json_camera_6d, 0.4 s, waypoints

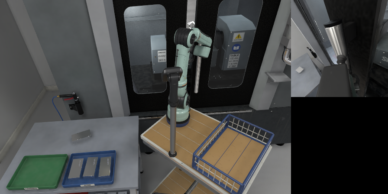R 274 -396 1579, -77 -34 54, 63 -50 59, 40. Camera 1208, -7 -80 -60
{"arm": {"position": [0.274, -0.396, 1.579], "rotation": [-0.069, -0.801, -0.595, 0.633, -0.496, 0.594], "gripper": 0.040}}

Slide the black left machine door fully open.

{"arm": {"position": [0.224, -0.395, 1.583], "rotation": [-0.070, -0.800, -0.595, 0.628, -0.499, 0.597], "gripper": 0.040}}
